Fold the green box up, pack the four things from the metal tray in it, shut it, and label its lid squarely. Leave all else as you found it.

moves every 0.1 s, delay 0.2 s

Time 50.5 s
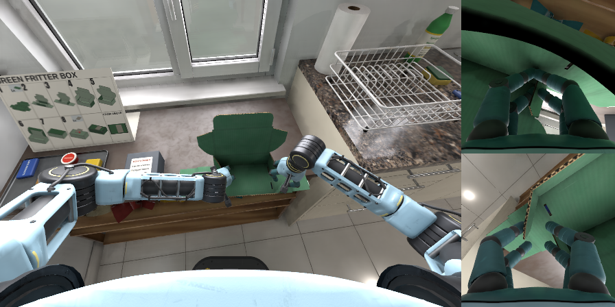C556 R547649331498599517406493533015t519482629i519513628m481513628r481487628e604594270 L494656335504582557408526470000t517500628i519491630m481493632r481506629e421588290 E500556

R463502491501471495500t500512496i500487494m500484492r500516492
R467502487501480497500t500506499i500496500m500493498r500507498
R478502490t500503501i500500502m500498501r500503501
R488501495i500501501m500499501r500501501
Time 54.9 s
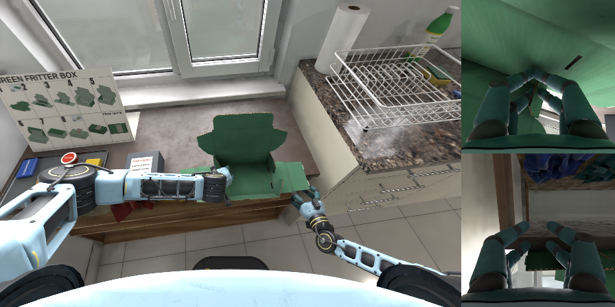C556 R572671328487531594401500486026t519479631i519521631m481521631r481479631e613594240 L494656335504582557408526470000t517500628i519491630m481493632r481506629e420588290 E500556

R502467491490505499500t500497500i500503500m500504500r500497500 Lt502493497i500519492m500520489r500485493
R502465495488503499500t500488500i500512500m500515500r500488500 Lt502494498i500518493m500518490r500486494
R502464499485502499500t500497500i500502500m500507500r500498500 Li500517494m500517491r500487495
R498465501483503502500t500488500i500513500m500519499r500487500 Lt502495499i500516494r500488495
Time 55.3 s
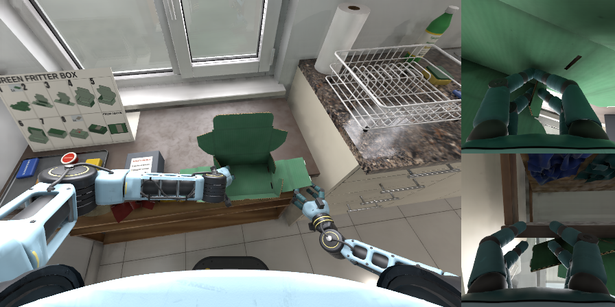C556 R573661324493540592400500492036t519473631i519526631m481526631r481474631e620585237 L494656335504582558408526470000t517499628i519490630m481493632r481506629e421588290 E500556

R491466501481505506500t500498500i500503500m500509499r500497500 Lm500516491
R485468499479508510500t500487500i500514500m500520498r500486500 Li500516494r500489495
R481470497478511513500i500511500m500517498 Lt502496499m500516492
R476474495479513515500m500515498 Li500516495
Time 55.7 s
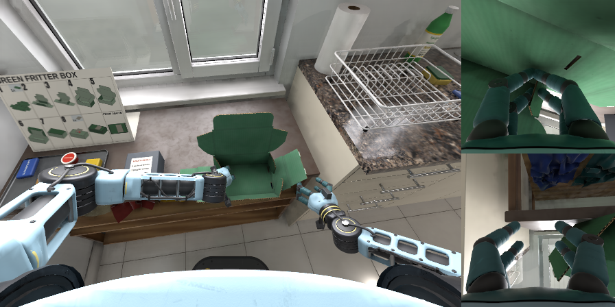C556 R572650323495557582400495497054t519464631i519535631m481540631r481465631e626573242 L494656335504582558408526470000t517499628i519489630m481492632r481506629e420588290 E500556

R469480494482516516500 Lt502497499r500490496
R464484493484518516500 Li500515495
R462486493485519516500m500501500 Lm500515492
R463490492488519516500m500498501 L501518497498500501500
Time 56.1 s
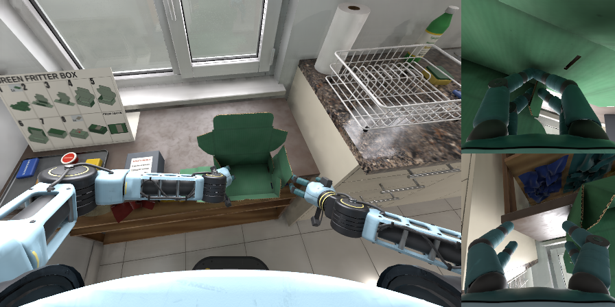C556 R564641320496574567403480516074t518455631i519545631m481555629r481456631e626574245 L494656335504582557408526470000t517499628i519489630m481492632r481506629e420588290 E500556

R465496491492520516500m500492502 L500518497496499501500
R466501491495521516500m500491502 L500518497495498500500
R467503490497522516500i500509500m500492502 L500518498494498500500
R468506491497519513500m500495501 L500518498494498499500
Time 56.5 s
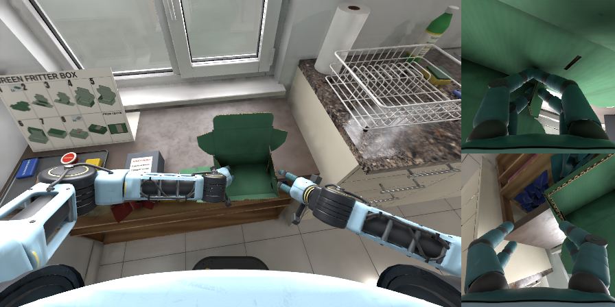C556 R552638317496581558415467541066t518455631i519537631m481552630r481455631e619587245 L494656335504583556409526468000t517499628i519489630m481492632r481506629e420588290 E500556

R469508493496514509500i500503500m500498500 L500518498494498499500
R474508501496507505500 L500518497494497499500
R482506511496503502500i500499500 L500518498494497499500
R490505519m500502500 L500518498494497499500
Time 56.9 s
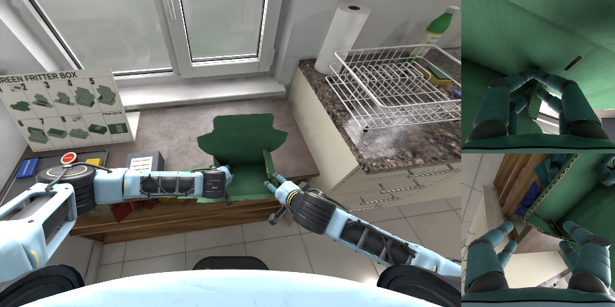C556 R541640313496583556431457559075t518455631i519546631m481543631r481455631e609598244 L494656335505585553410527465000t516499628i519489630m481491632r481504628e420587290 E500556

R495503524498499499500m500503500 L500519498494498499500
R497503526m500503500 L499519498494498499500
R498502527m500503500 L499519498493498499500
R498502522499499500500m500503500
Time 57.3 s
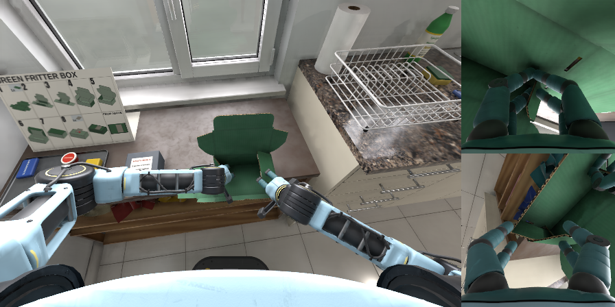C556 R537641319496585553432459561075t519454631i519546631m481544631r481455631e604602249 L494657335506587549412528461000t516499628i519489630m481490632r481503628e420587290 E500556

hold
L500518497497499501500
Rt500502500
hold
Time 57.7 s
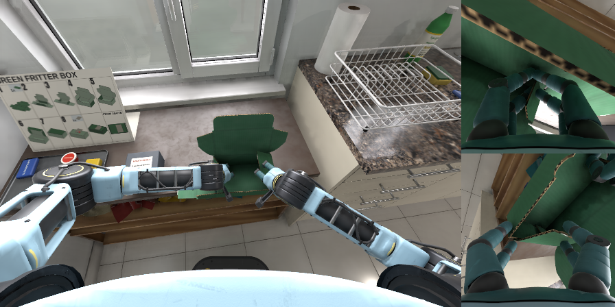C556 R537641325496585552431460560076t519453631i519546631m481546631r481455631e602603252 L493657335507589546414528458000t516499628i519489630m481490632r481502627e419587290 E500556

Rt500503500
hold
Rm500501500
hold
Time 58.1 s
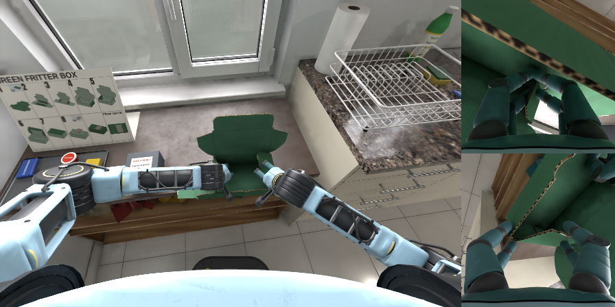C556 R537641325496585552431460560076t519453631i519546631m481546631r481455631e602603252 L493657335507589546414528457000t516499628i519489630m481490632r481502627e419587290 E500556

R500502503t500503501
R500502504 L500518497495499500500
R500502506t500504501 L499519498492497499500
R500502507 L499519498490495498500
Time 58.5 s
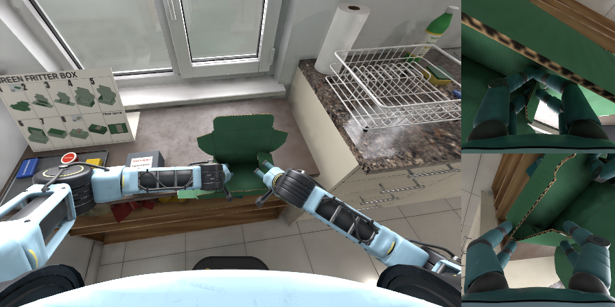C556 R537641325496585552431460560076t519454631i519546631m481546631r481455631e602603252 L493657335507589545414528457000t516499628i519489630m481490632r481502627e419587290 E500556

R500502507 L499519498490495498500
Rt499503500 L499519498492496499500
Rm500499500
hold
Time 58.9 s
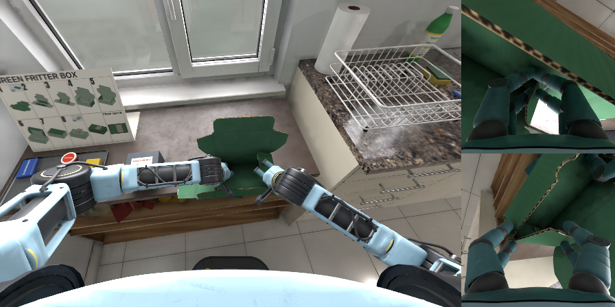C556 R537641326496585552431460560074t519455632i519546631m481546631r481455631e602603253 L493657335508592538418528450000t517499628i519489631m481490632r481502627e419587290 E500556

hold
hold
R501501500e502497501
R501501498
Rt500502500
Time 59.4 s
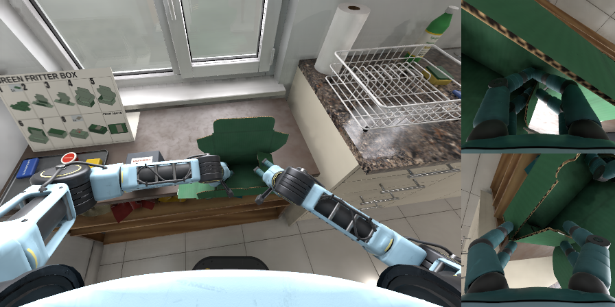C556 R537641326496585552431460560074t518455631i519546631m481546631r481455631e602603253 L493658335509592537419528449000t517499628i519489631m481490632r481503627e419587290 E500556

R500502498t501501499
R500502500t501500499
hold
hold
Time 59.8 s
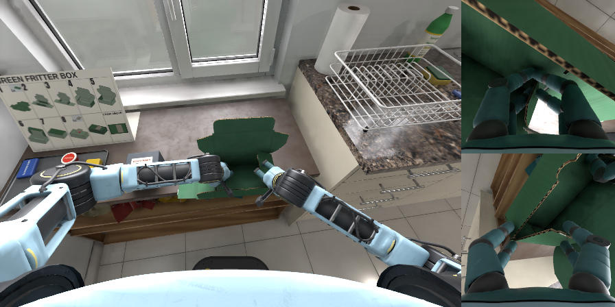C556 R537641325496585553431459560073t518456631i519546631m481546631r481455631e602602253 L493658335509592537419528449000t517499628i519489631m481490632r481503627e419587290 E500556

R500502502498500499500t500502501m500497501r500501500
R502505502492498498500i500496500m500494501r500504500 Lt502492496i500524489m500526486r500486493
R503509502485495497500i500490500m500488501r500510500 Lt502485491i500534480m500536477r500476485
R504513502480494496500t500506500i500493500m500492500r500507500 Lt502484490i500536478m500538474r500475483
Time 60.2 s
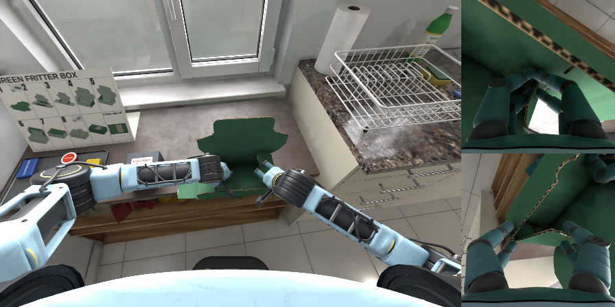C556 R537642325497586550431462561072t519457631i519545631m481546631r481456631e602602254 L493658335509592537419528449000t517499628i519489631m481490632r481502627e419587290 E500556

R505514502478493496500t500507500i500491500m500490500r500508500 L499517498i500536477r500475483
R505514502477493496500t500508500i500490500m500490500r500508500
R504514502476494497500i500487499m500489499r500510499
R502514504476497497500t500504499i500485499m500489499r500512499
